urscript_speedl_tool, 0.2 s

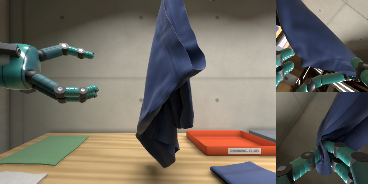R 110 -337 321, -95 26 17, 3 61 -79, 0, tips 0 -8 146, 12 9 148, -12 7 148. L -115 -46 240, 87 0 50, -25 -87 43, 90, tips 0 54 145, 12 -53 147, -12 -53 147. Base. Head 0 0. Camera 314, 0 0 100, 100 0 0

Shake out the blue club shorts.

speedl(in_tool([0.000, 0.000, 0.000, 0.00, 0.00, 0.00]), a=5) # right
rq_move(255) # right
set_thumb([0.000, 0.000, 0.000]) # right
set_index([0.000, 0.000, 0.000]) # right
set_middle([0.000, 0.000, 0.000]) # right
speedl(in_tool([0.000, 0.000, 0.000, 0.00, 0.00, 0.00]), a=5) # left
rq_move(73) # left
set_thumb([0.000, 0.000, 0.000]) # left
set_index([0.000, 0.000, 0.000]) # left
set_middle([0.000, 0.000, 0.000]) # left
set_base([0.000, 0.000, 0.00])
set_head([0.00, 0.00])
